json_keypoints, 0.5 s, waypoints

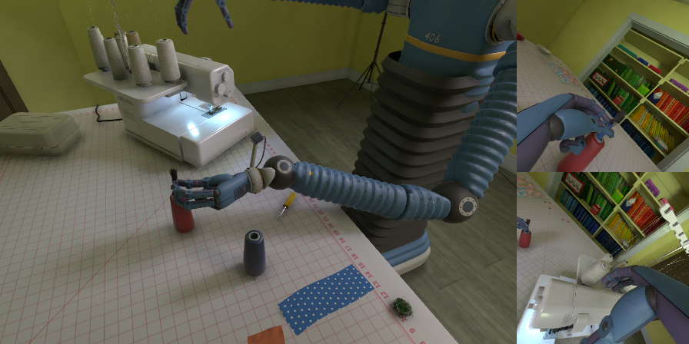R 810 -189 382, 0 0 -100, 100 0 0, 116, tips 15 -27 139, 23 111 142, 6 111 142, -11 112 137. L 994 191 141, 82 -57 -2, -57 -82 -3, 8, tips 17 -49 143, 24 -72 142, 5 -72 142, -9 -28 61. Camera 1022 726 581, -29 -72 -63, -93 38 0
{"right": {"points": [810.5, -189.2, 502.4, 742.1, -189.2, 382.6, 878.3, -189.2, 382.2], "thumb": [15.0, -27.0, 138.7], "index": [23.0, 110.7, 142.2], "middle": [6.1, 111.0, 142.1], "ring": [-10.6, 111.5, 137.5]}, "left": {"points": [895.3, 259.3, 144.2, 985.9, 179.5, 140.9, 1002.0, 202.8, 141.7], "thumb": [16.7, -48.5, 142.5], "index": [23.7, -72.1, 141.8], "middle": [5.3, -71.8, 142.1], "ring": [-8.8, -28.4, 61.1]}}

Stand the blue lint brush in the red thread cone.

{"right": {"points": [810.3, -189.1, 502.5, 742.0, -189.2, 382.5, 878.2, -189.2, 382.4]}, "left": {"points": [895.2, 257.9, 140.8, 988.2, 181.6, 137.7, 999.6, 198.0, 138.2], "thumb": [17.6, -54.2, 141.6], "index": [23.2, -69.9, 141.6], "middle": [5.7, -69.2, 141.4], "ring": [-8.8, -28.3, 61.0]}}
